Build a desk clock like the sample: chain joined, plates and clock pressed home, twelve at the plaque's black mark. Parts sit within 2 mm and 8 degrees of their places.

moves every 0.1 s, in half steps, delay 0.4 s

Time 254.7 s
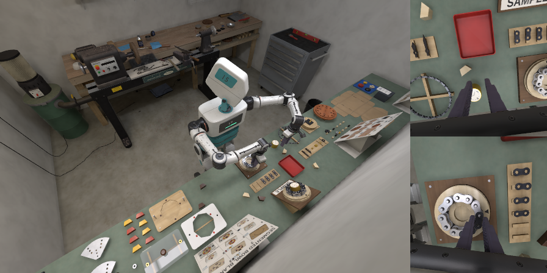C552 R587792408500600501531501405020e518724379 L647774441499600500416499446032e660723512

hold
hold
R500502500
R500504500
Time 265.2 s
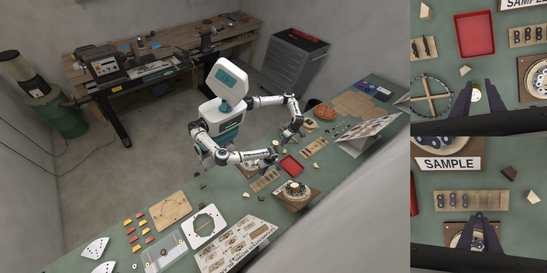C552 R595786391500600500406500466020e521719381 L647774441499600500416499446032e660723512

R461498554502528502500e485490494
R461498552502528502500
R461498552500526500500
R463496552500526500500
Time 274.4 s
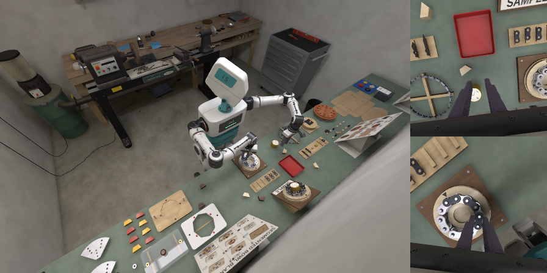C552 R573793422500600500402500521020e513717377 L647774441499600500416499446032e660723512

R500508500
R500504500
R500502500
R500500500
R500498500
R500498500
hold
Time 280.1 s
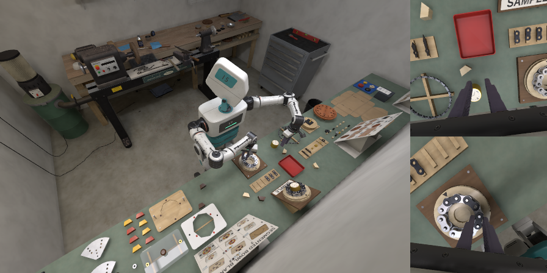C552 R573793422500600500402500521020e513717377 L647774441499600500416499446032e660723512

hold
R500500500500500500515
R500500500500500500510
hold
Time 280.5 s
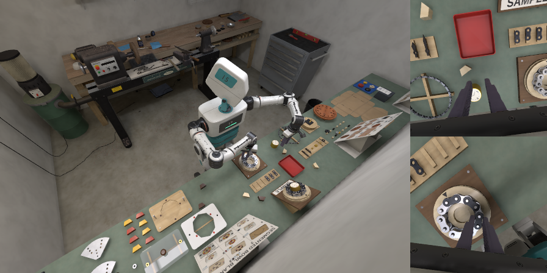C552 R573793422500600500402500521020e513718377 L647774441499600500416499446032e660723512

hold
hold
hold
hold
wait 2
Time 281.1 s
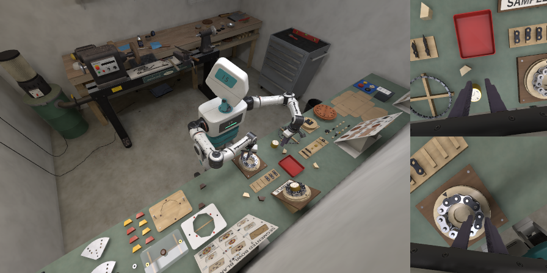C552 R573793422500600500402500521030e513718377 L647774441499600500416499446032e660723512

hold
hold
R500502500
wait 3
R502484498
R505470495500498500500
R514464486500492500500
R523466477500486502500
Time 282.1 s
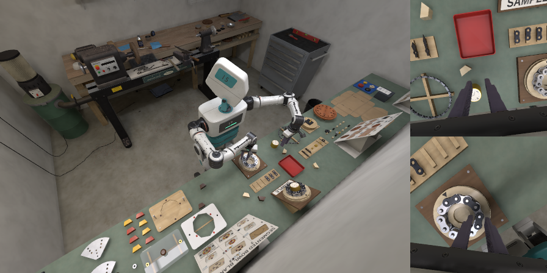C552 R573793422500600499402500521030e513718377 L647774441499600500416499446032e660723512

R537478464500478502500
R548492455500472500500e515500508
R553500450500470500500
R555500448500468500500
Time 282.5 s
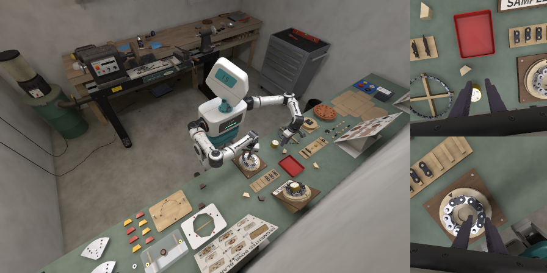C552 R575787420500600500402500517030e513716378 L647774441499600500416499446032e660723512

R557502447500468498500
R557504447500468498500
R557504447498468498500
R557504447498468498500
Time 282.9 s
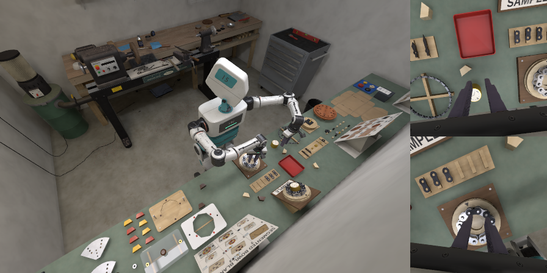C552 R587785409499600500400499493030e518717380 L647774441499600500416499446032e660723512

R557504447500468498500
R557506449500468498500e546506536
R550516456498472498500
R541526464498478498500
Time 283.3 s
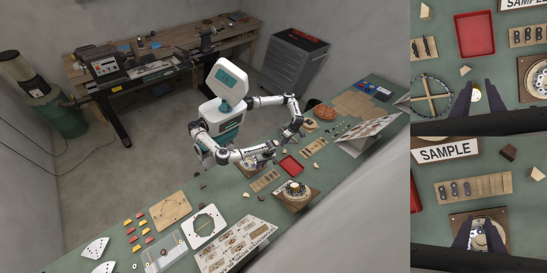C552 R599786397499600501405499469030e525720384 L647774441499600500416499446032e660723512

R525542476498486498500
R514548486498492498500
R507544493
R504532497
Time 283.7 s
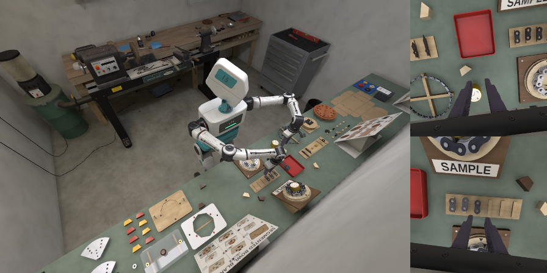C552 R609789387499600501413500450030e535723392 L647774441499600500416499446032e660723512

R502518500
hold
hold
hold
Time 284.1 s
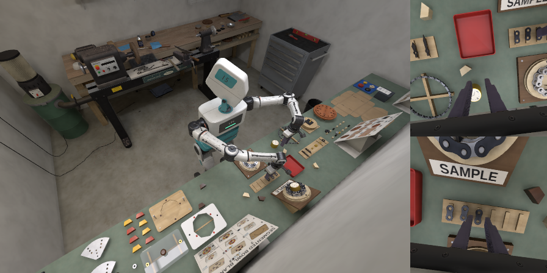C552 R611798385500600501415500447030e537728394 L647774441499600500416499446032e660723512

R500504498
R500510498
R500514498
R500512500
R500510500
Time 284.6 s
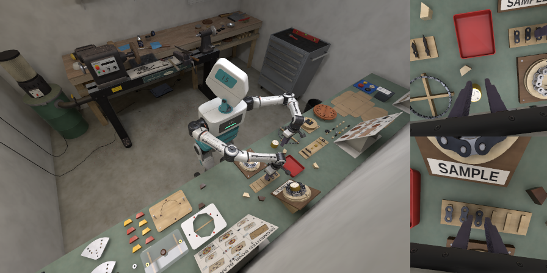C552 R611799385500600500415500447030e537729394 L647774441499600500416499446032e660723512

R500508500
hold
R500502500
R500502500
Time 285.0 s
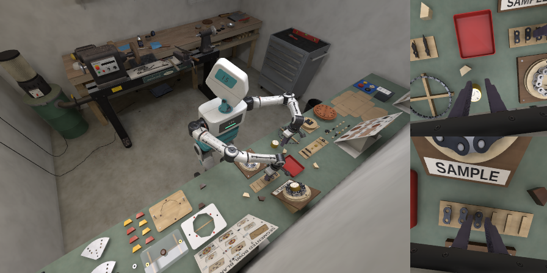C552 R611802385500600500415500447030e537730394 L647774441499600500416499446032e660723512

hold
hold
hold
R500500500500500500470
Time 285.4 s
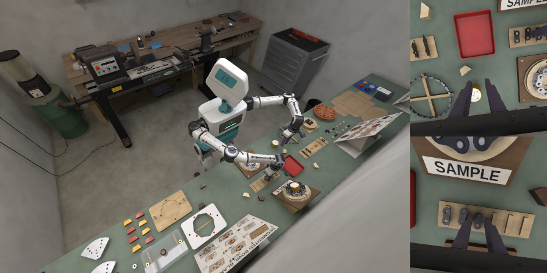C552 R611803385500600500415500447030e537731394 L647774441499600500416499446032e660723512

hold
hold
hold
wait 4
R500486500
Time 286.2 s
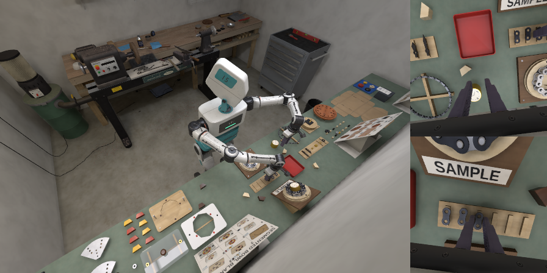C552 R611803385500600500415500447020e537731394 L647774441499600500416499446032e660723512

R500470500
R500456500
R498448502e498468500
R495448507500504500500e495466497
R494452511500510500500e493470495
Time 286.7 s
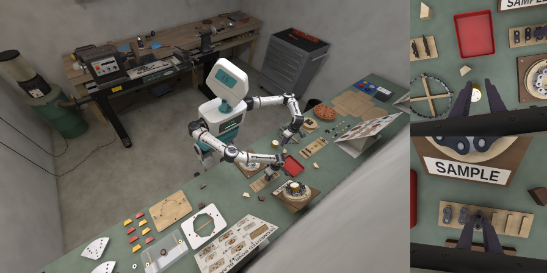C552 R611801385500600500415500447020e537731394 L647774441499600500416499446032e660723512

R489464524502516502500
R482480533502522502500
R479490539500528500500
R478494544500530500500
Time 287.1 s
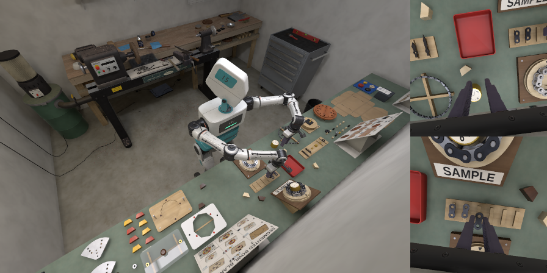C552 R611789386500600500413500450020e536723393 L647774441499600500416499446032e660723512

R476496546500532500500
R477496548502532502500
R477496548502532502500e487488492
R476498546500532500500e489484494
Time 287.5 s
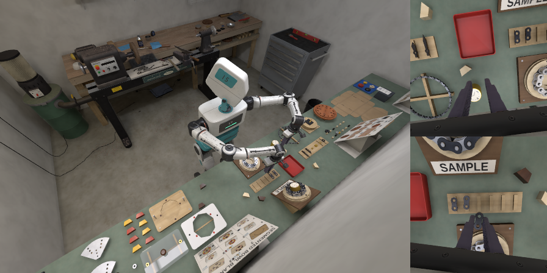C552 R607786395500600500405500468020e532720389 L647774441499600500416499446032e660723512

R476498546500532500500
R476498546502532502500
R480500543502530502500
R481506539500526500500
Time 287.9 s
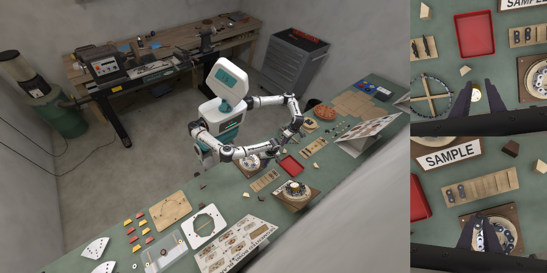C552 R602785404500600500401500490020e529719388 L647774441499600500416499446032e660723513

R486516528500520500500
R490524518500512500500
R495526509500506500500
R499520504500504500500
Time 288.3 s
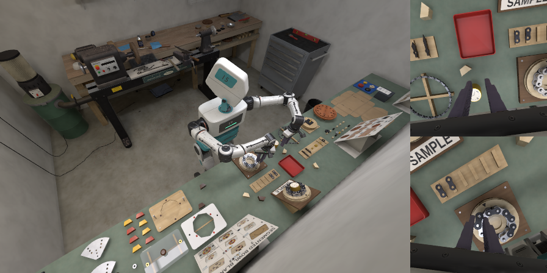C552 R597785415500600500401500515020e527717386 L647774441499600500416499446032e660723512

R498512502
hold
R500500500
hold
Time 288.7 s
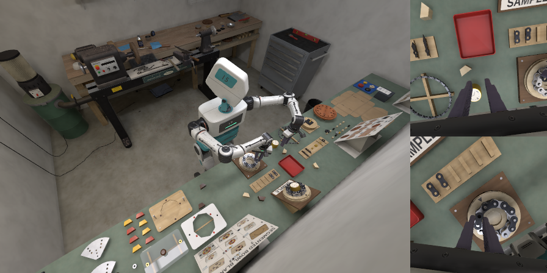C552 R596790417500600500402500522020e527719386 L647774441499600500416499446032e660723512

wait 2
R502502500
R502504500
R500504500
R500504500
hold
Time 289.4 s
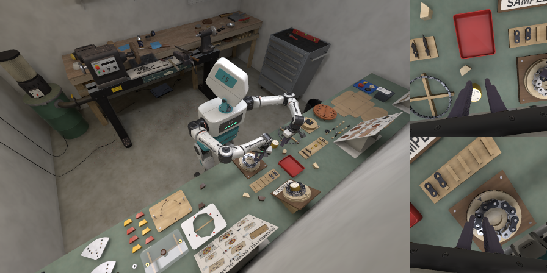C552 R596791417500600500402500522020e527719386 L647774441499600500416499446032e660723512

R500504500502500500500
R500504500
hold
hold
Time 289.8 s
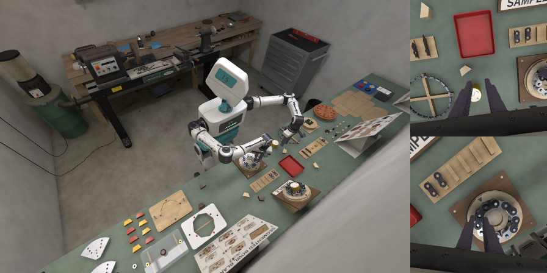C552 R596792417500600500402500522020e528720386 L647774441499600500416499446032e660723512

R498500500
R498498500
hold
hold
R500502500
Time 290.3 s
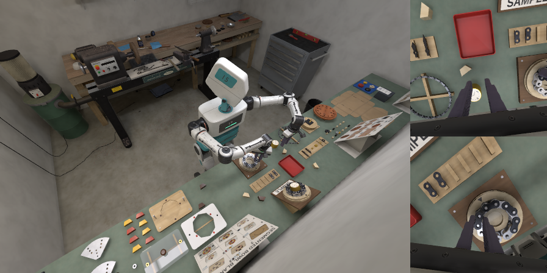C552 R596792417500600501402500522020e527720386 L647774441499600500416499446032e660723512

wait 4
R500500500
hold
R500502500
R500504500
R500504500
hold
hold
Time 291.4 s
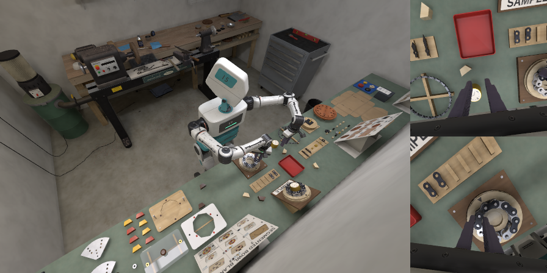C552 R596792417500600501402500522020e527720386 L647774441499600500416499446032e660723512

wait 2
R500504500
R500506500
R500508500
R500510500
R500514500
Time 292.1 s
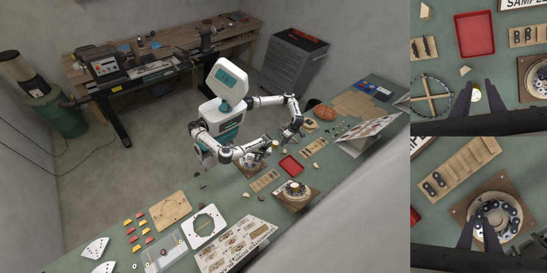C552 R596793417500600501402500522020e527720386 L647774441499600500416499446032e660723512

R500518500
R500520500
hold
hold
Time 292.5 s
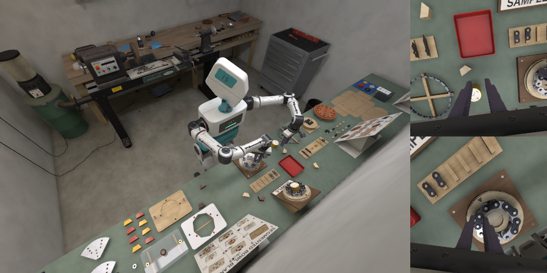C552 R596793417500600500402500522020e527721386 L647774441499600500416499446032e660723512

R500514500
R500508500
R500504500
R500500500
R500498500
R500498500
R500498500
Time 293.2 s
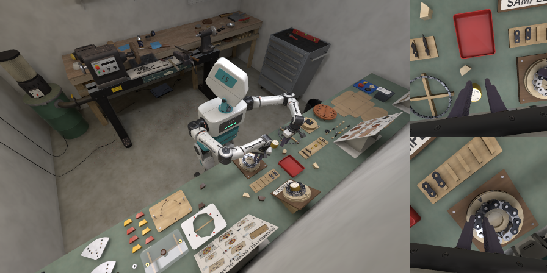C552 R596793417500600500402500522020e527721386 L647774441499600500416499446032e660723513

R500496500e500490502
hold
hold
hold
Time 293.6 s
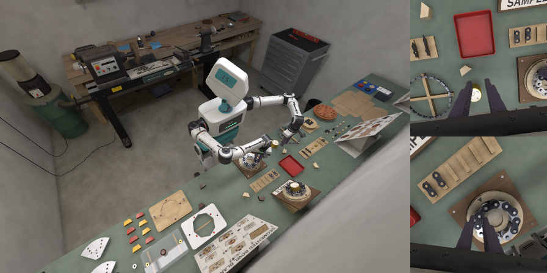C552 R596793417500600501402500522020e527721386 L647774441499600500416499446032e660723512

R500502500500500500514
R500502500500500500505
R500502500
hold
hold
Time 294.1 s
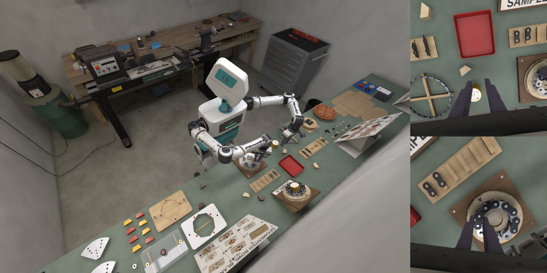C552 R596793417500600501402500522020e527720386 L647774441499600500416499446032e660723512

hold
hold
hold
R500500500500500500475
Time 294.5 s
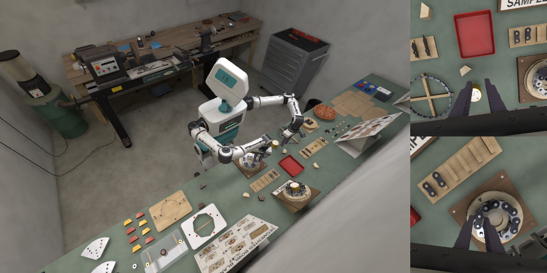C552 R596793417500600501402500522025e527720386 L647774441499600500416499446032e660723512

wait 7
R500502500
R500506500
R500510500
R500512500
R500516500
R500520498
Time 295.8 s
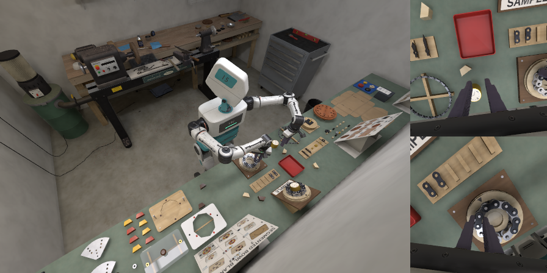C552 R596793417500600501402500522020e527720386 L647774441499600500416499446032e660723512

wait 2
R500514500
R500510500
R500506500
R500502500
R500500500
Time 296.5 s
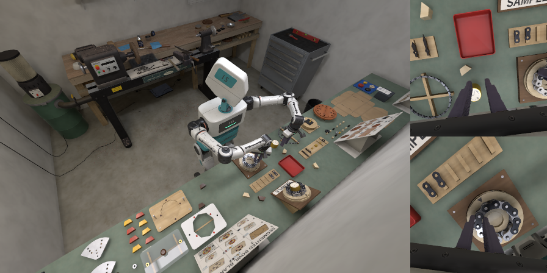C552 R596793417500600501402500522020e527720386 L647774441499600500416499446032e660723512

R500498500
hold
R500496500
hold
hold
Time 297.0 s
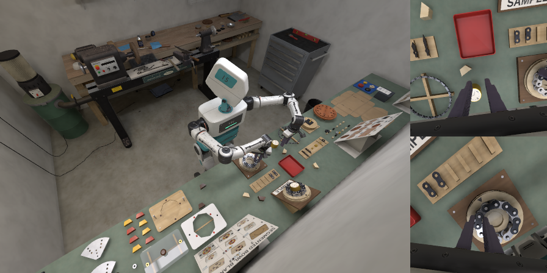C552 R596793417500600501402500522020e527720386 L647774441499600500416499446032e660723512

hold
hold
hold
R498496500
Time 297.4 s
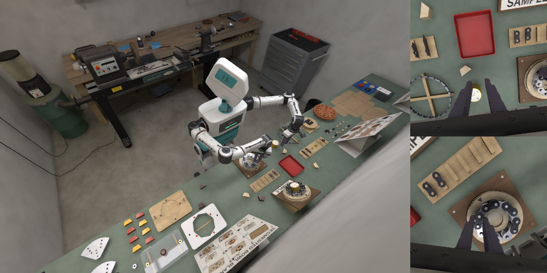C552 R596793417500600501402500522020e527720386 L647774441499600500416499446032e660723512

hold
hold
R500498500
hold
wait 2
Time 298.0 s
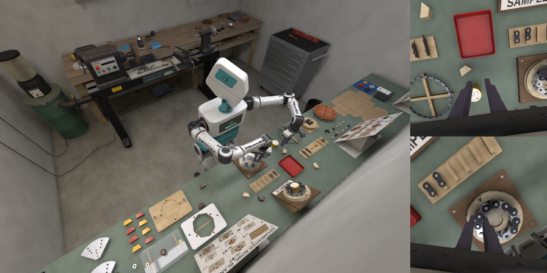C552 R596793417500600501402500522020e527720386 L647774441499600500416499446032e660723512

R500500500
R500502500
R500502500
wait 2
R500502500
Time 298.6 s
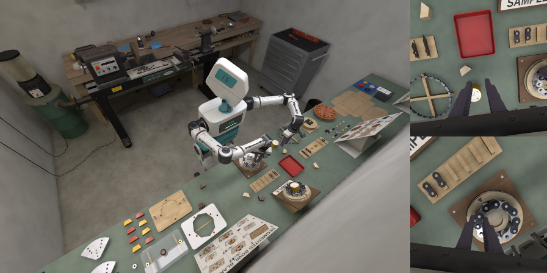C552 R596793417500600501402500522020e527720386 L647774441499600500416499446032e660723512

hold
hold
R500502500500500500515
R500500500500500500510
